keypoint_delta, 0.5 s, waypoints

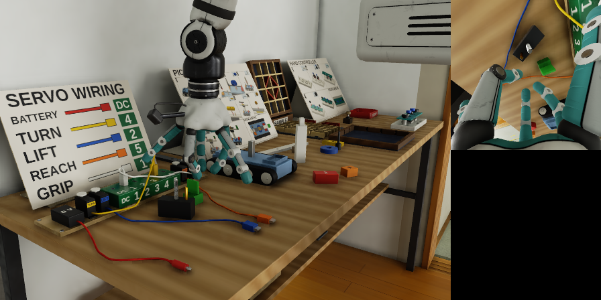R -43 248 784, -2 100 6, 45 -5 89, 29, tips 0 -23 146, 113 -36 129, 13 18 147, -13 18 147, -112 -36 129. Base. Camera 342, 0 26 97, 100 0 0

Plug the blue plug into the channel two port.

R573544422490498505522502464t500500500i500500500m500500500r500500500l499500500 B500500500
